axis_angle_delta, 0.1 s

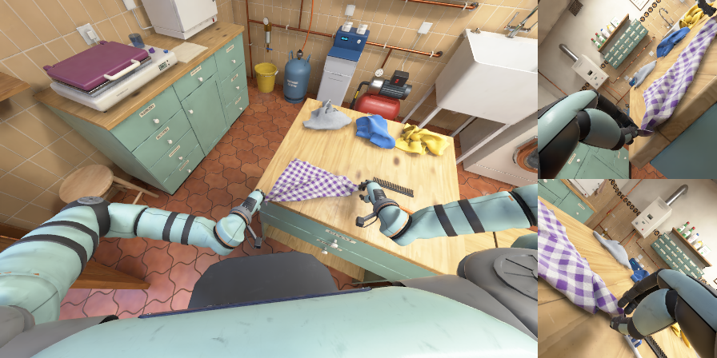R 361 -372 858, 42 -8 -91, 89 -17 42, 14, tips 13 26 104, 18 53 106, 4 52 105. L 365 -14 862, 43 -26 -87, -75 44 -50, 0, tips 14 -42 102, 16 -46 105, 4 -37 101. Base. Head -6 54. Camera 95 -9 1425, 53 -6 -85, -10 -100 1

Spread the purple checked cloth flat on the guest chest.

right position: 0.0 0.0 0.0; gripper: 2.6; thumb: 0.0 -0.5 0.0; index: 0.0 0.6 0.0; middle: 0.0 0.7 0.0
left position: 0.0 0.0 0.0; thumb: 0.2 -1.5 -0.8; index: 0.0 1.7 -0.8; middle: 0.0 0.1 -0.1
base: 0.0 0.0 0.0
